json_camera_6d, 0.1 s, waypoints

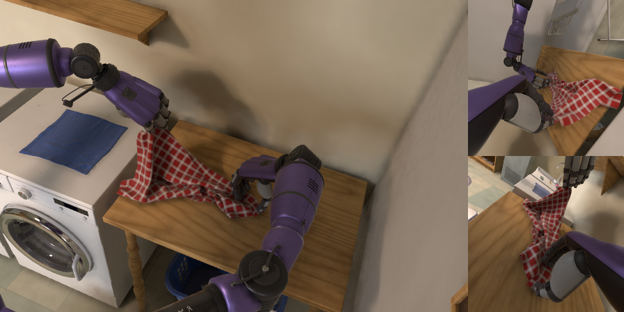R 61 168 1534, -9 71 70, -77 -50 40, 66, tips 26 36 217, 37 128 219, 7 128 219, -22 129 213, -48 132 191. L -303 -106 1465, 10 30 95, -85 -47 24, 0, tips 26 -67 219, 36 -91 221, 6 -90 220, -22 -88 212, -48 -92 191. Camera 1222, 9 -70 -70
{"right": {"position": [0.061, 0.168, 1.534], "rotation": [-0.628, 0.507, -0.591, -0.773, -0.495, 0.397], "gripper": 0.066, "thumb": [0.026, 0.036, 0.217], "index": [0.037, 0.128, 0.219], "middle": [0.007, 0.128, 0.219], "ring": [-0.022, 0.129, 0.213], "little": [-0.048, 0.132, 0.191]}, "left": {"position": [-0.303, -0.106, 1.465], "rotation": [-0.515, 0.832, -0.205, -0.851, -0.468, 0.239], "gripper": 0.000, "thumb": [0.026, -0.067, 0.219], "index": [0.036, -0.091, 0.221], "middle": [0.006, -0.090, 0.220], "ring": [-0.022, -0.088, 0.212], "little": [-0.048, -0.092, 0.191]}}

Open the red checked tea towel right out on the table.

{"right": {"position": [0.061, 0.174, 1.541], "rotation": [-0.621, 0.510, -0.595, -0.778, -0.490, 0.393], "gripper": 0.067, "thumb": [0.026, 0.036, 0.217], "index": [0.037, 0.127, 0.219], "middle": [0.007, 0.127, 0.219], "ring": [-0.022, 0.128, 0.213], "little": [-0.048, 0.131, 0.191]}, "left": {"position": [-0.303, -0.106, 1.465], "rotation": [-0.515, 0.832, -0.205, -0.851, -0.468, 0.239], "gripper": 0.000, "thumb": [0.029, -0.095, 0.209], "index": [0.035, -0.073, 0.214], "middle": [0.007, -0.083, 0.216], "ring": [-0.022, -0.088, 0.213], "little": [-0.048, -0.092, 0.191]}}
